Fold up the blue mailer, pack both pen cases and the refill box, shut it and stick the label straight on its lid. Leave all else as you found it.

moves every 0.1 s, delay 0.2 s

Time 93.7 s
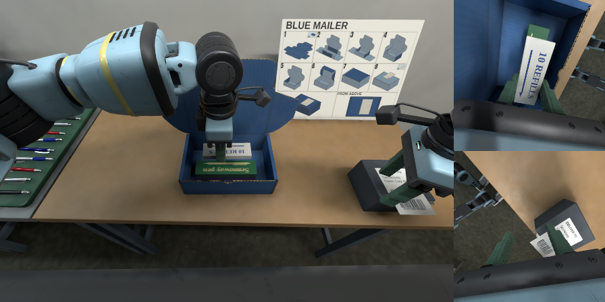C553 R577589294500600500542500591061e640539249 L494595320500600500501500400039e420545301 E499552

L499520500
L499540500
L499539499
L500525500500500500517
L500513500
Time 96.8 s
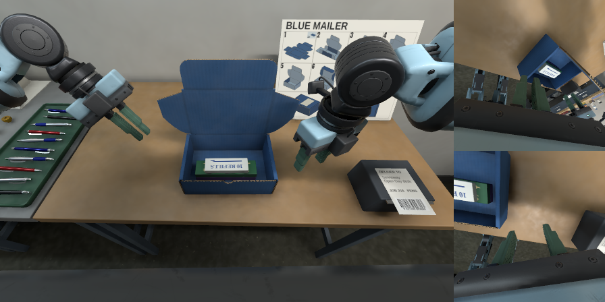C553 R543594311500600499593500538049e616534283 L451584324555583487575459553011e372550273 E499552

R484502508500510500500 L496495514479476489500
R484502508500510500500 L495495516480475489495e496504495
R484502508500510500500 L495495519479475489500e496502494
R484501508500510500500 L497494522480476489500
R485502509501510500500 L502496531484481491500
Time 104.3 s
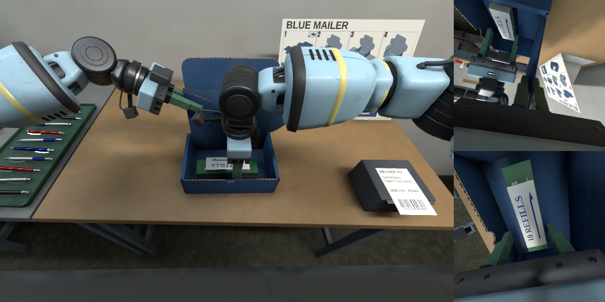C553 R504609318500600500498500600064e579542302 L482578341587550501499500600007e384554283 E499552

R500516500
R500505500500500500500
hold
hold
hold
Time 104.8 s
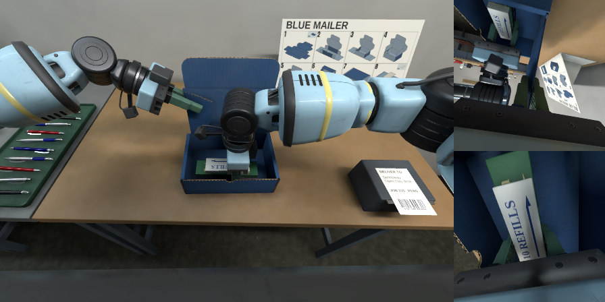C553 R504618319500600500498500600045e578548303 L482578341587550501499500600007e384554283 E499552

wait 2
R505499500
R510498500
R512499500
R511501500500500500517
R506501500
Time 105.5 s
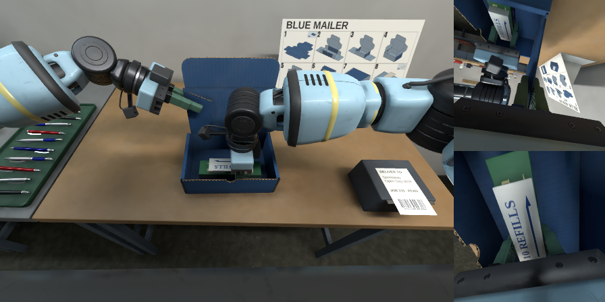C553 R506618318500600500498500600044e580548302 L482578341587550501499500600007e384554283 E499552

hold
hold
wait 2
R500476500e502484499
R501452500500501500497e504471498
R505444500500506500500e508469496
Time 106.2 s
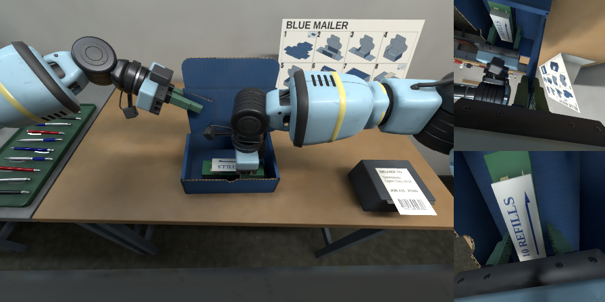C553 R509617318500600500498500600061e583545301 L482578341587550501499500600007e384554283 E499552

R512451498499512500489e512473494
R522464499500522500500
R532481499499531500492
R535491499498535502500
R533494500497536503493
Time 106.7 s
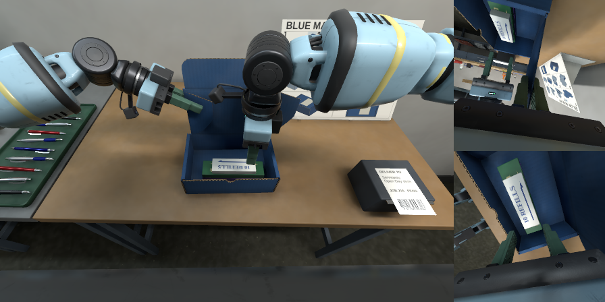C553 R514594319500600501518499598049e590534299 L482578341587550501499500600007e384554283 E499552

R531495501496535505500e533500482
R529495502495534507494e533502480
R526494502494534510500e533506478
R525494503493533511495e532505476
R523494505492532511500
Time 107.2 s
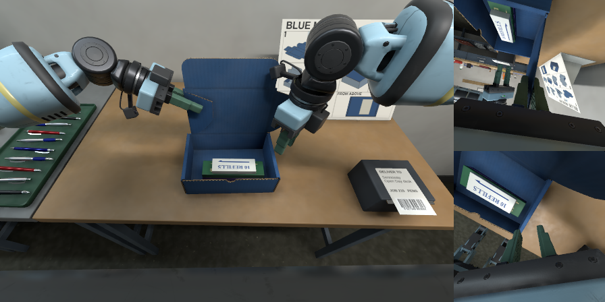C553 R532589319491600497575509565028e608534289 L482578341587550501499500600007e384554283 E499552

R520494506490532511495
R517495507487532511500
R514494509485530511497
R511494511483529510500
R509494512481528510496
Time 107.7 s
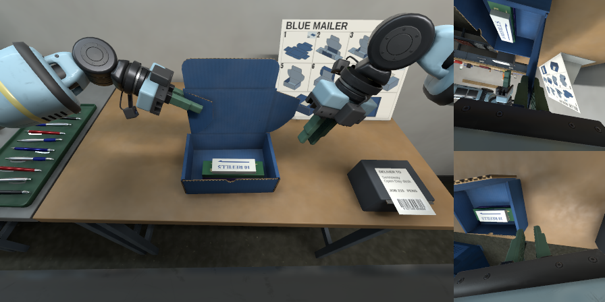C553 R544586322467594492594534505018e623538277 L482578341587550501499500600007e384554283 E499552

R507495512480527511500e503504497
R505495513479526511500e502504498
R505494514479526511500e502505498
R504494515478526511496
R504495515478526512500
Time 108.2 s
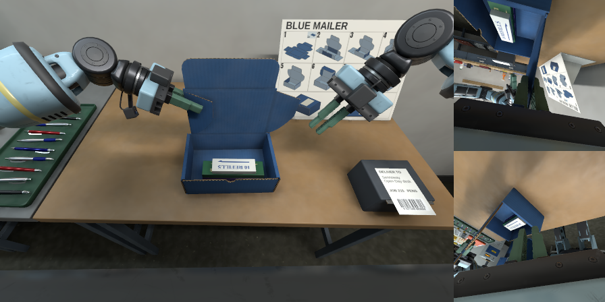C553 R549583328443580484572540444011e626541274 L482578341587550501499500600007e384554283 E499552

R504495516478525512495
R505494519478525511500
R503494523479525510500
R498495532484520508500
R493497537489514506500e484511518
